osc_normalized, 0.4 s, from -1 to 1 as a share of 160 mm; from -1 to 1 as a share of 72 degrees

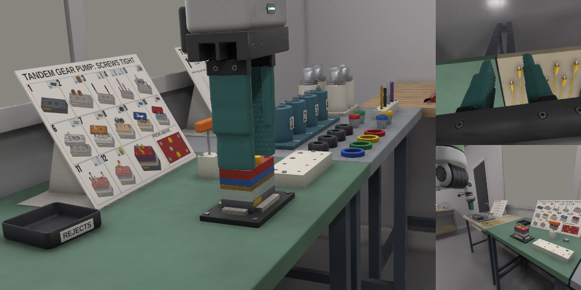R 631 282 1069, 0 0 -100, 32 95 0, 38. Base. Camera 612 724 1169, 10 -97 -21, -99 -8 -6

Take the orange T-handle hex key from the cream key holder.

[0.295, -0.324, -0.248, -0.001, -0.003, -0.131, 0.19, 0.000, 0.000, 0.000]
